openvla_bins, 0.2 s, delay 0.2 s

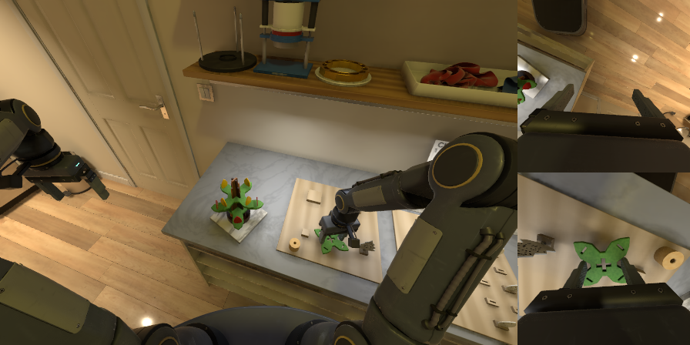R 259 234 714, 0 71 71, -99 10 -9, 63. L -474 60 536, 0 71 71, -100 2 -2, 110. Base. Camera 1586, 0 -70 -71

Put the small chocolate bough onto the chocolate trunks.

126 124 126 128 127 127 140 128 128 128 128 128 128 255 128 128 128
